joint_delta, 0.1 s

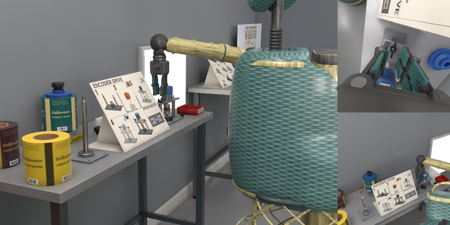R joints 132 79 62 113 102 100 -46, 592 -505 165, -1 1 -100, 98 -20 -1, 24. Torso joints 571. Camera 16 1579 519, 24 -95 -21, -97 -25 0

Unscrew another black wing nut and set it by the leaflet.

R481507504510488482510500 T499
